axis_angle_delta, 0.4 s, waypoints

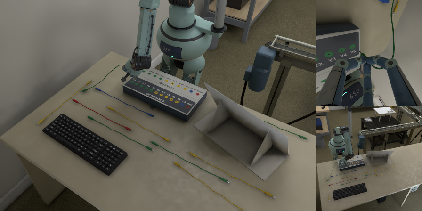R 384 -70 136, -34 -60 -72, -35 -63 69, 6, tips 0 -17 146, 8 -3 142, -7 -2 141. Base. Camera 1336 759 1147, -58 -39 -71, -56 83 0

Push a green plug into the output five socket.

position: -0.2 0.8 -2.1; rotation: -0.57 0.76 -0.32 0.4; gripper: 0.7; thumb: 0.0 0.1 0.0; index: -1.7 -0.2 -1.0; middle: 1.6 -0.3 -1.0
base: 0.0 0.0 0.0
